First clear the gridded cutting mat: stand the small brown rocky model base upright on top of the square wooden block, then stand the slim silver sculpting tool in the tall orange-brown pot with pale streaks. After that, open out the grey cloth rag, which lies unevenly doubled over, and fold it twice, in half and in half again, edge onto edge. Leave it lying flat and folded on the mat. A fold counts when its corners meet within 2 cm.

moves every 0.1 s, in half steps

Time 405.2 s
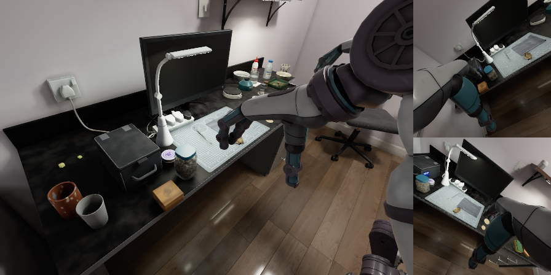C538 R610550392499600500429499570119t521486652i530630654m506630655e706515457 L528561310500600500571500429119t521514652i530370654m506370654e576568200

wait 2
L500502500
L498504501501498497500
L497508503502496495500
L497512503502496495500e496512506
L498516505502496495500e496518506
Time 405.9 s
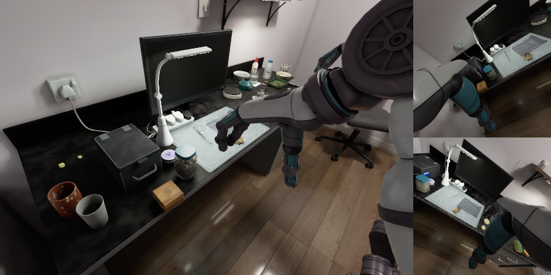C538 R610550392499600500429499570119t521486652i530630654m506630655e706515457 L527562310502600501572499431119t521514652i530370654m506370654e576569200

L494518507503494492500e496518506
L495522509504492489500e496518506
L496526511504492489500e495522509
L496528515504490489500e492524512
L495530518503490488500e491524515
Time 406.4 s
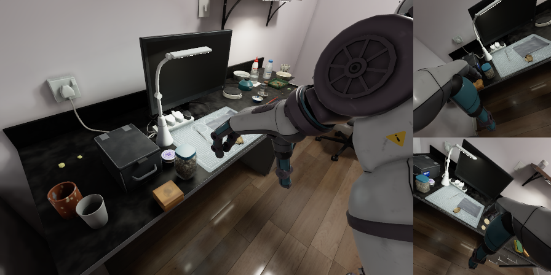C538 R610550392499600500429499570119t521486652i530630654m506630655e706515457 L527568312510599504576495435119t521514652i530370654m506370654e575574202

L496534521504490485500e490526518
L497534523504490485500e489528520
L497538528504488485500e486530526
L498538534503488483500e486530526
L500540539503488483500e484528532
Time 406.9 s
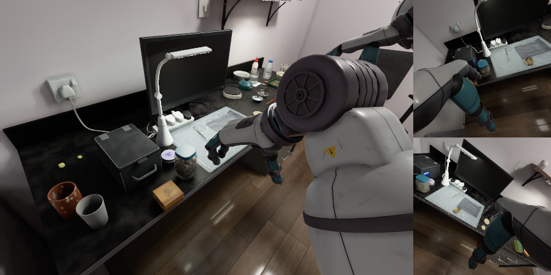C538 R610550392500600500429499570119t521486652i530630654m506630655e706515457 L526578320524597510581485444119t521514652i530370654m506370654e571581208

L502540543503488483500
L504540547503488481500
L506540552501488482500e481524540
L508540558501488482500e480520542
L512538560499488483500e479518545
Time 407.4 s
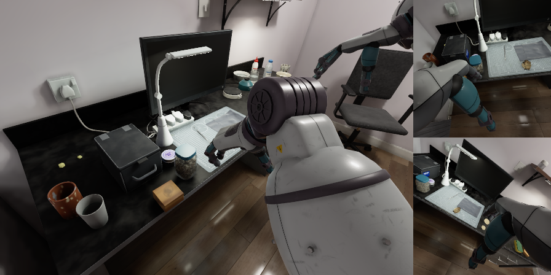C538 R610550392500600500429499570119t521486652i530630654m506630655e706515457 L528588333539591515583472453119t521514652i530370654m506370654e566588219

L514536564499488483500e478516549
L516534570498488486500e477512552
L518532573496488486500e475510557
L521532576494488487500e475506562
L524528577492488488500e475500562
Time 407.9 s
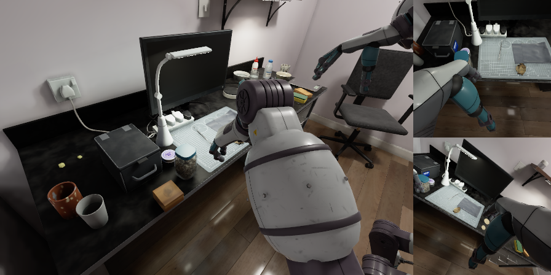C538 R610550392500600500429499570119t521486652i530630654m506630655e706515457 L533597351550585516583459463119t521514652i530370654m506370654e560591234

L526524578493488490500e476496564
L527522575491488491500e475492566
L527520575490488493500e476486568
L529518575489488496500e478480569
L529514575488488499500e479474571
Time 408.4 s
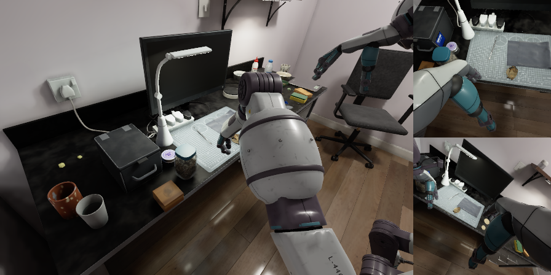C538 R610550392500600500429500570119t521486652i530630654m506630655e706515457 L541602371555582514583449476119t521514652i530370654m506370654e554588252

L529512570487488501500e480470568
L528510566486488502500e482466567
L526508563486486504500e484462566
L525506559487486506500e487458563
L521504552486486508500e489456564
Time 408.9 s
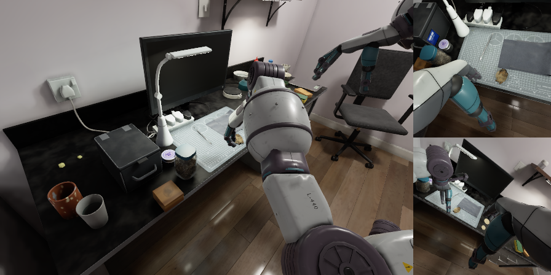C538 R610550392500600500429500570119t521486652i530630654m506630655e706515457 L547605386552584511585448491119t521514652i530370654m506370654e549579270

L518500549487486510500e492452561
L516500545489486514500e494450560
L510498542489486514500e496446554
L507496534488486517500e498446549
L505494531488486517500e501442550
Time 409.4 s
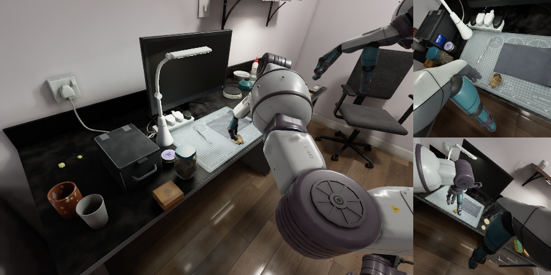C538 R610550392500600500429500570119t521486652i530630654m506630655e706515457 L550606398543590507590457508119t521514652i530370654m506370654e548566285

L501492526490484518500e503446545
L495488524492484517500e505446540
L496488520493486519500e506448537
L491488515491488519500e508450536
L491486513493488519500e509452533
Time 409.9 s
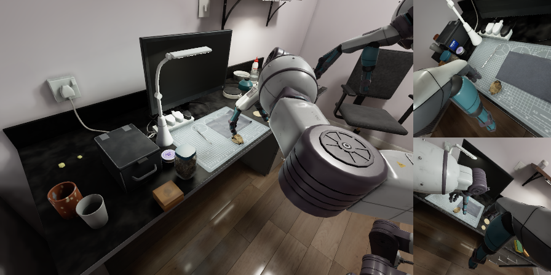C538 R610550392500600500429500570119t521486652i530630654m506630655e706515457 L549603405525597503593475525119t521514652i530370654m506370654e549552296

L487484510495486518500e510452531
L488484508495488518500e510456526
L487484506496490515500e510458522
L489484505496490515500e510460517
L488486503498490514500e509466516
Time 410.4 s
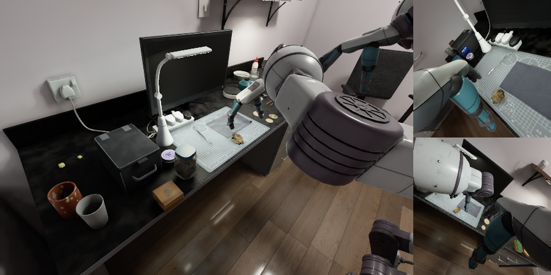C538 R610550392500600500429500570119t521486652i530630654m506630655e706515457 L546600406512599501593488535119t521514652i530370654m506370654e552541302

L488484503497492512500e508472514
L489488500498494510500e507476510
L489490500498494510500e507478510
L494492501499494507500e504484509
L496490502501496506500e505486506
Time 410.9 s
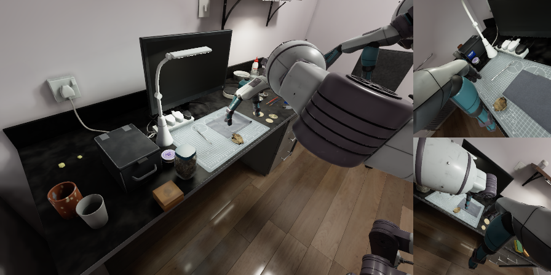C538 R610550392499600500429499570119t521486652i530630654m506630655e706515457 L542596407502600500591498542119t521514652i530370654m506370654e554535305

L497496499
hold
hold
L501500502498500501500
hold
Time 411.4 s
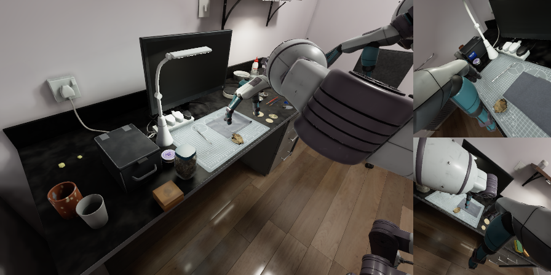C538 R610550392499600500429499570119t521486652i530630654m506630655e706515457 L542596407500600500591500542119t521514652i530370654m506370654e554534305

Lt500499500i500501500m500501500
L498512501500498500500t500496501i500504501m500504500e502496504
Re502496499 L497530503500494500500t500493501i500507501m500508500e506486513
L500554509500490500500t500491501i500509501m500510500e505500522
L499576512500486500500t500490500i500510500m500510500e503522531
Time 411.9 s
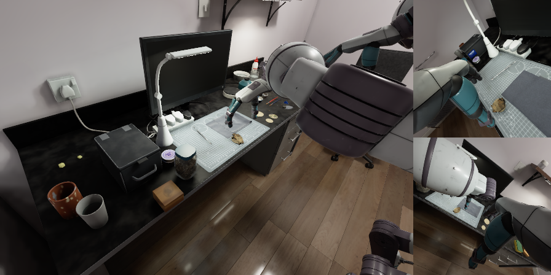C538 R610550391499600500429499570119t521486652i530630654m506630655e707515457 L541600407500600500589500545111t522508653i530377655m506376654e555533308

L497590512500484500500t500490500i500510500m500510500e500544535
L498594510500486500500t500490500i500510500m500511500e500550533
L499580507t500489500i500510500m500511500e499542522
L501564502500498500500t500489500i500510500m500511500e499530512
L500542500t500495500i500501500m500501500
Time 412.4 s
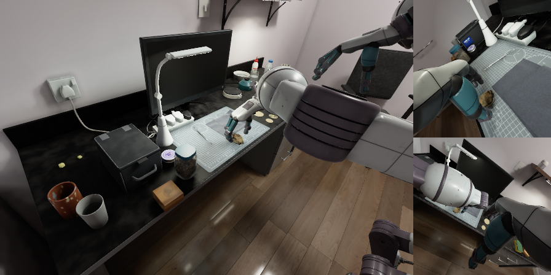C538 R610550392499600500429499570119t521486652i530630654m506630655e707515457 L541623410500600499584500554074t522490653i530395655m506395654e555543315

L499528498t500501500i500499500m500501500
L500516500t499500500i500502500m500503500
Lt500496500m500505500
L500504500
Lt500496500i500504500
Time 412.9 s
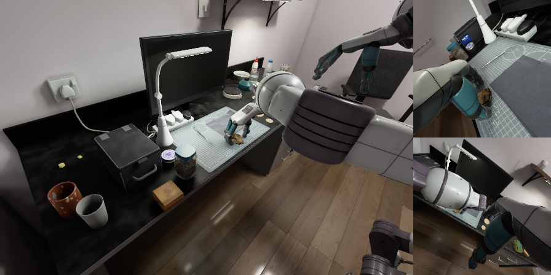C538 R610550392499600500429499570119t521486652i530630654m506630655e707515457 L541627410500600500584500554069t521487653i530396655m506399654e555545315

Lt500489499i500507499m500504499
Lt501478498i500514499m500507499
L500502500t501477497i500515499m500509499
Li500511499m500508499
Lt500492499i500509499m500508500
